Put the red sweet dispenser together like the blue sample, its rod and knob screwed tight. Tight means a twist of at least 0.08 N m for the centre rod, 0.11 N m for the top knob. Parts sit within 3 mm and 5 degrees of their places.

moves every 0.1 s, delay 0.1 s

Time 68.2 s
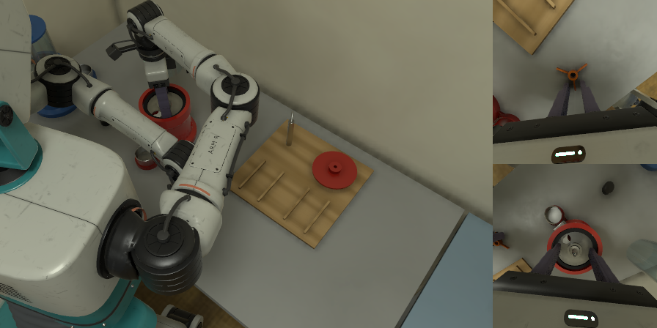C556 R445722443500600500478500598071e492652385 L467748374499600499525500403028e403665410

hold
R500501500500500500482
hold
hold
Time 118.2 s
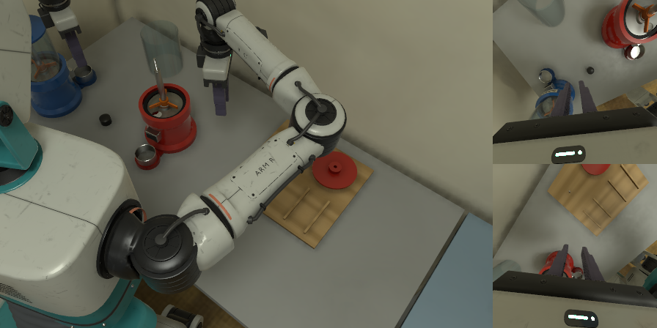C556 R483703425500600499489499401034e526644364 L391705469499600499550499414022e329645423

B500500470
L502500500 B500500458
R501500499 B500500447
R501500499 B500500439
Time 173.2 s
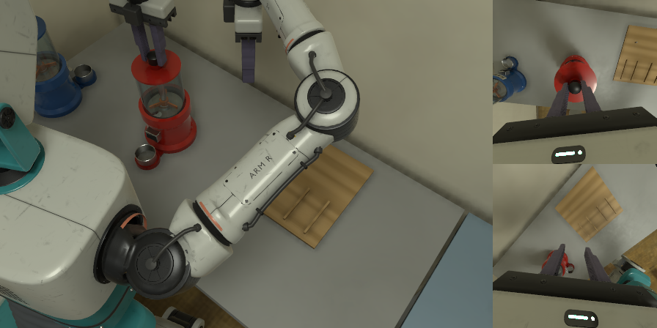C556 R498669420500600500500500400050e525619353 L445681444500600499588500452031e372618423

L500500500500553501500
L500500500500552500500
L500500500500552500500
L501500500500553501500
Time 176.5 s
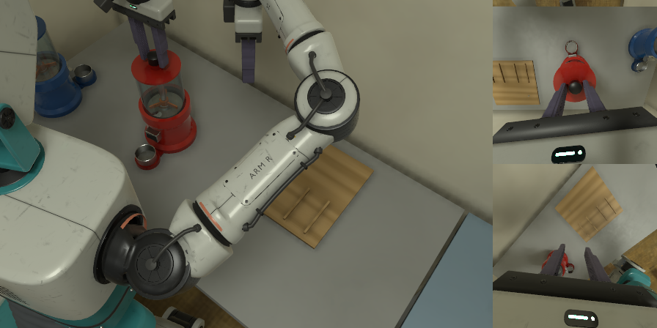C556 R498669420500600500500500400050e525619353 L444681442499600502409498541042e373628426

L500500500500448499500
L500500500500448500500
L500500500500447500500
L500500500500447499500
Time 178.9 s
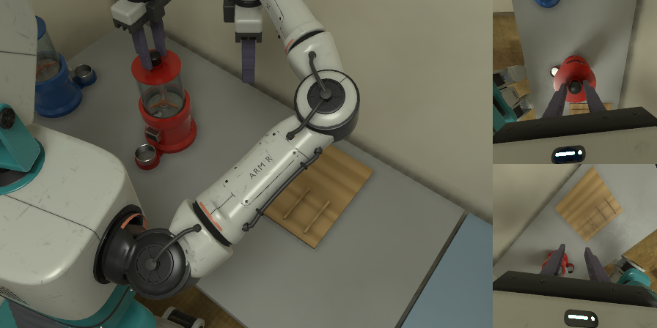C556 R498669420500600500500500400050e525619353 L443681444501600500550499586042e373612419

L500500500500501500495
hold
hold
hold
L500500500500500500495
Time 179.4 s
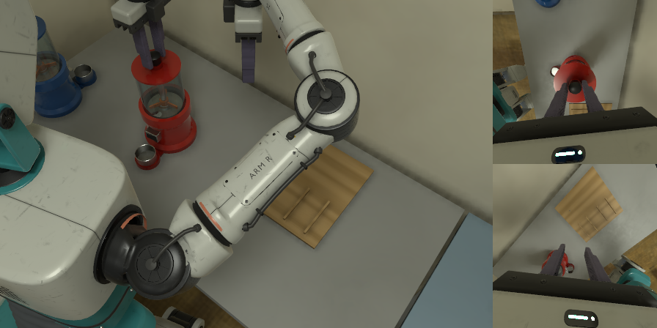C556 R498669420500600500500500400050e525619353 L443681444501600500551499586037e373612419

hold
L500500500500500500495
hold
L500500500500504500495
L500500500500522500500
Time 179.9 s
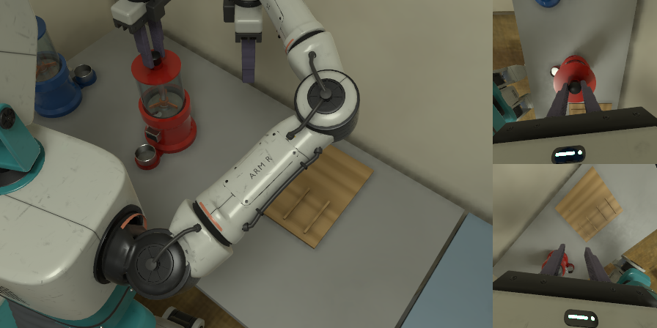C556 R498669420500600500500500400050e525619353 L443681444501600500551499586031e373612420

L500500500500542500500
L500500500500551500500
L500500500500552500500
L500500500499553500500
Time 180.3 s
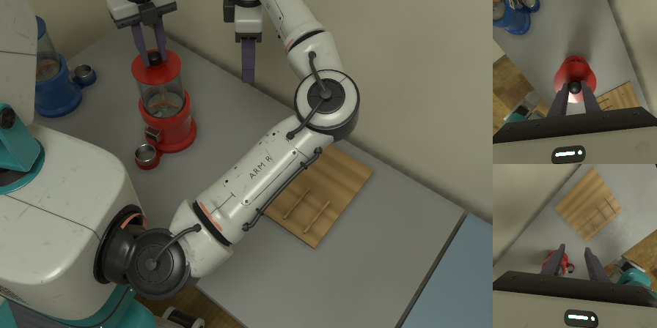C556 R498669420500600500500500400050e525619353 L444681444501600500592499539031e373615421

L500500500499553500500
L500500500500553500500
L500500500500553500500e500504501
L500500500500552500500
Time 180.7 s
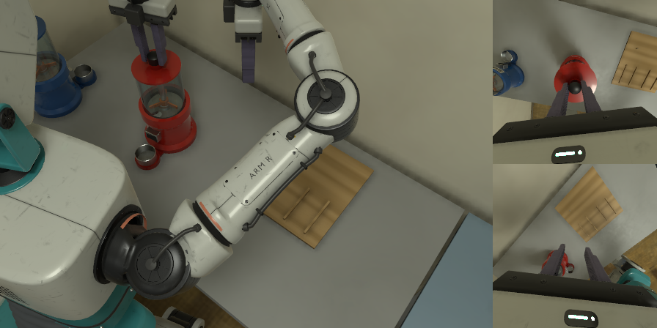C556 R498669420500600500500500400050e525619353 L445681444500600499592500460031e372618423

L500500499500552501500
L500500500500553501500
L500500500500553501500
L500500500500553500500
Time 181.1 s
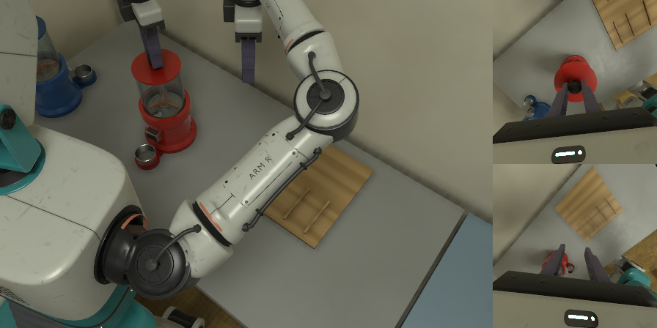C556 R498669420500600500500500400050e525619353 L446681443498600499535500406031e372621424

L500500500500553500500
L500500500500553501500
L500500500499552501500
L500500500499552500500e500503501
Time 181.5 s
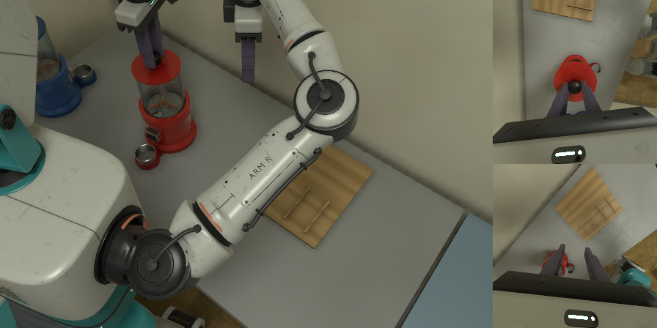C556 R498669420500600500500500400050e525619353 L446681442498600501457500410031e372624425

L500500499500553500500
L500500500500553501500
L500500500499553501500
L500500499499553501500
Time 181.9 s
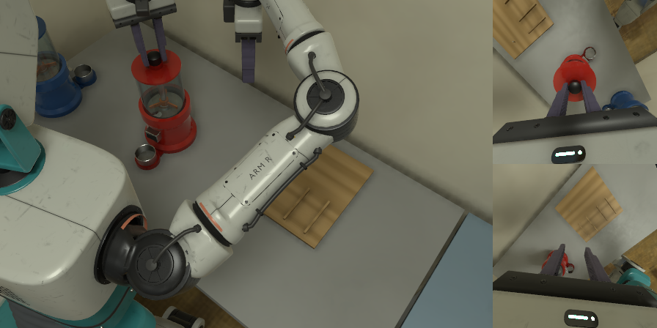C556 R498669420500600500500500400050e525619353 L445681442499600502405499468031e372626426

L500500499500553501500
L500500499500553501500
L500500499500553501500
L500500499500554501500
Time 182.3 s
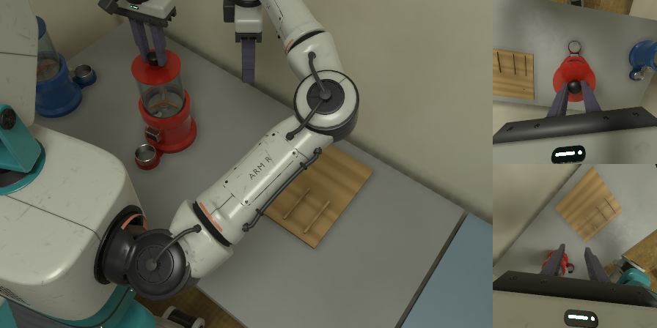C556 R498669420500600500500500400050e525619353 L444681442500600502411499546031e372629426

L500500499499551500500
L500500499499531500500
L500500499500511500500
hold
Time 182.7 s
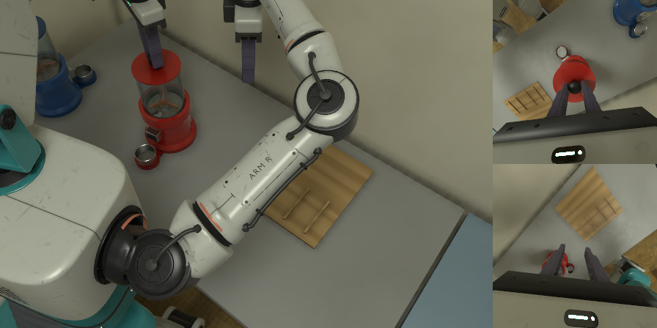C556 R498669420500600500500500400050e525619353 L443681442501600502450499587031e373630427

hold
L500500499500501500514
L500500499500501500511
hold
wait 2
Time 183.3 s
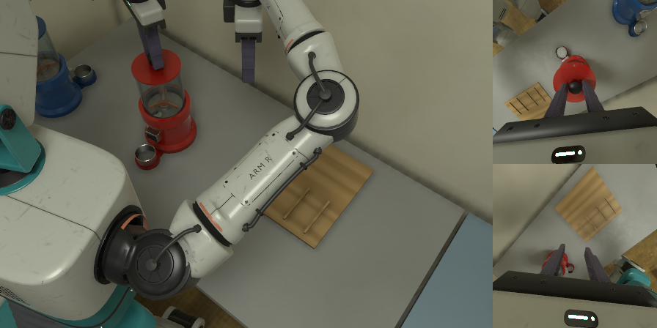C556 R498669420500600500500500400050e525619353 L443681442501600502451499587042e373630427

hold
L500500501500492500500e500496499
L500500501500478500500e500495499
L500500500500469500500e500496499
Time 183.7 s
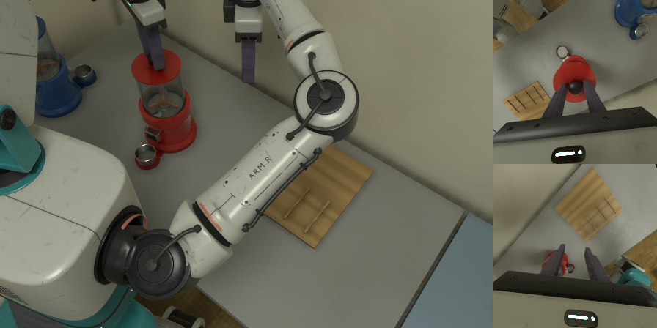C556 R498669420500600500500500400050e525620353 L443681442501600502443499582042e373630427

L500500500500466500500
L500500500500474500500
L500500500500488500500
hold
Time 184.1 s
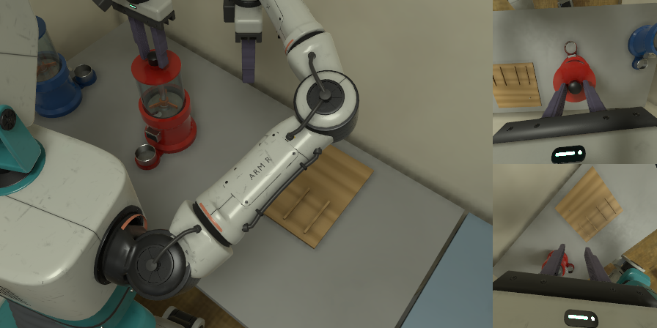C556 R498669420500600500500500400050e525620353 L444681442500600502415499552042e373628426

hold
L500500500500500500495
hold
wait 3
L500500500500500500495
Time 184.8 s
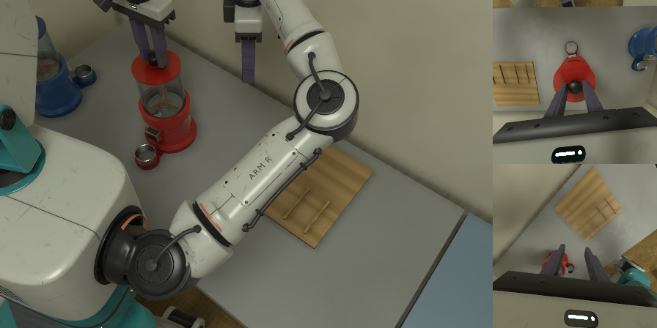C556 R498669420500600500500500400050e525620353 L444681442500600502414499551037e373628426

hold
L501500500500500500495
hold
L501500500500500500495
L501500500500502500500
L500500500500512500500
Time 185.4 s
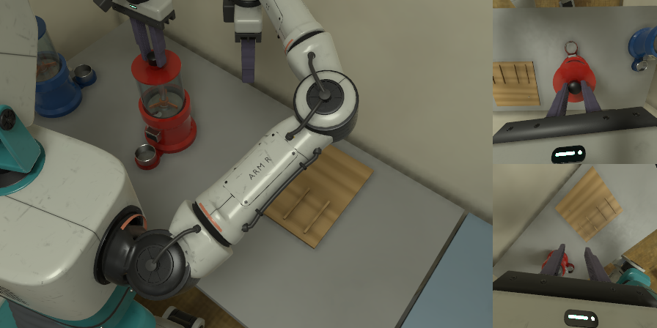C556 R498669420500600500500500400050e525620353 L443681442499600502414499551031e373628426

L500500500500521500500
L501500499500516500500
L500500499500507500500
hold
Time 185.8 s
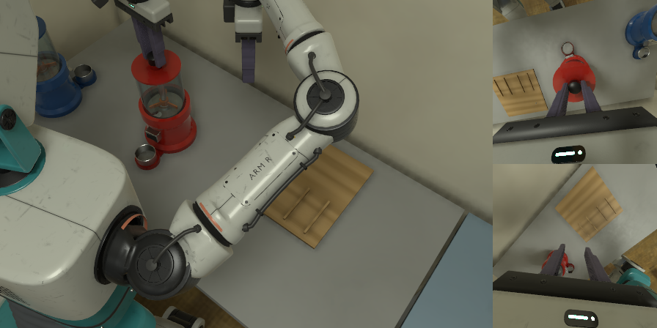C556 R498669420500600500500500400050e525620353 L443681442500600502426499567031e373629426

hold
L500500499500501500519
hold
hold
hold
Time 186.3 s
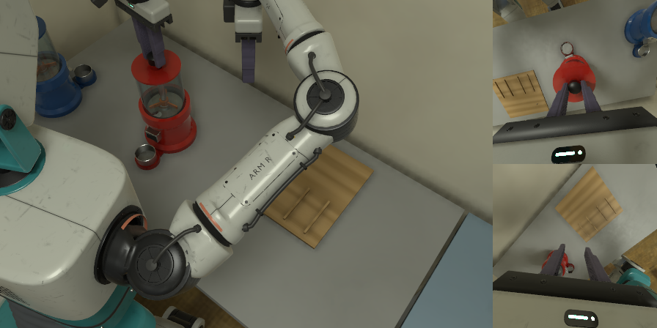C556 R498669420500600500500500400050e525620353 L443681442500600502427499568033e373629426

hold
hold
L500499500
L500494500
L498488498
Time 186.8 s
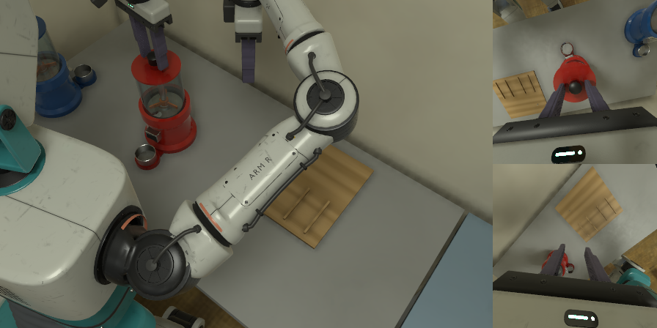C556 R498669420500600500500500400050e525620353 L443681442500600502427499569050e373629426

L494483490
L490480481
L485481469e482483498
L481484459e477478496
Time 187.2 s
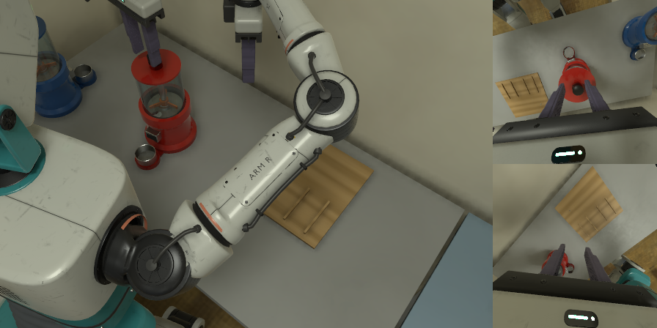C556 R498669420500600500500500400050e525620353 L440673436500600502427499568050e370626426

L479489454e477483496
L479492454e480490497
L481494459e484493497
L484495465
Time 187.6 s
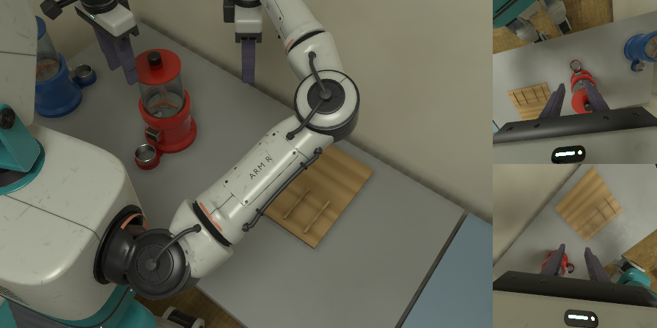C556 R498669420500600500500500400050e525619353 L431669416501600503427498568050e360618424

L489497475
L494498485
L497499493
hold
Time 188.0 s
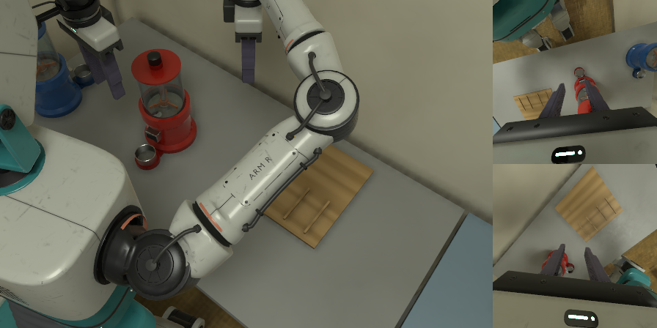C556 R498669420500600500500500400050e525619353 L427667407500600503427498568050e356616423

L500500500
hold
hold
hold
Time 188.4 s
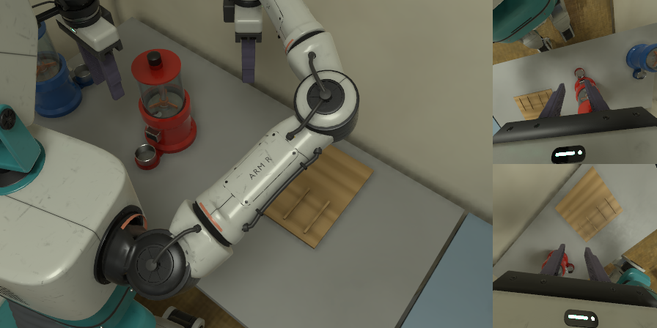C556 R498669420500600500500500400050e525619353 L427667407500600502427499568050e356616423

hold
hold
hold
hold
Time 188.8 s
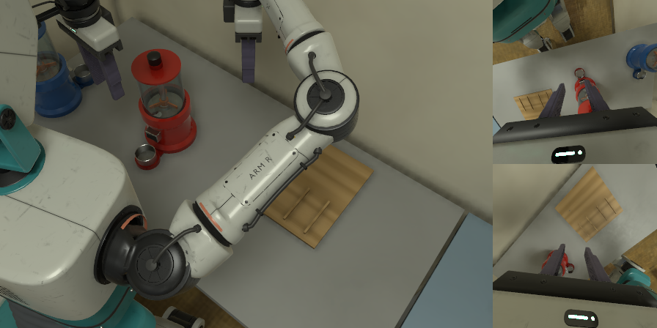C556 R498669420500600500500500400050e525619353 L427667407500600502427499568050e356616423

hold
hold
hold
hold
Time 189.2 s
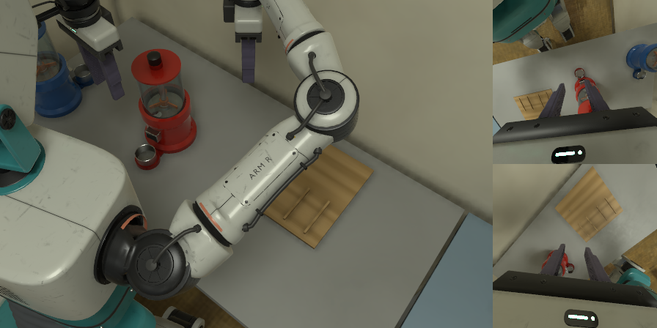C556 R498669420500600500500500400050e525619353 L427667407500600502427499568050e356616423

done
